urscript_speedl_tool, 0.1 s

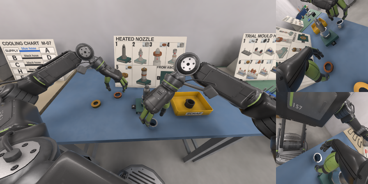R 67 330 198, 0 100 -1, -85 0 -53, 60, tips 15 10 124, 24 84 126, 6 84 125, -10 40 66, -21 39 60. L -119 340 385, 0 100 0, -100 0 0, 63, tips 15 -8 124, 24 -86 126, 6 -86 126, -10 -41 65, -21 -39 60. Base. Head 22 43. Camera 1254, 0 68 73, 100 0 0

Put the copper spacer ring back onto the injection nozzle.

speedl(in_tool([-0.006, 0.030, 0.090, 0.00, 0.00, -0.35]), a=5) # right
rq_move(96) # right
set_thumb([0.000, 0.000, 0.000]) # right
set_index([0.000, 0.000, 0.000]) # right
set_middle([0.000, 0.000, 0.000]) # right
set_ring([0.000, 0.000, 0.000]) # right
set_little([0.000, 0.000, 0.000]) # right
speedl(in_tool([0.001, 0.000, 0.109, 0.00, 0.00, 0.00]), a=5) # left
rq_move(87) # left
set_thumb([0.000, 0.000, 0.000]) # left
set_index([0.000, 0.000, 0.000]) # left
set_middle([0.000, 0.000, 0.000]) # left
set_ring([0.000, 0.000, 0.000]) # left
set_little([0.000, 0.000, 0.000]) # left
set_base([0.000, 0.000, 0.00])
set_head([0.00, 0.00])
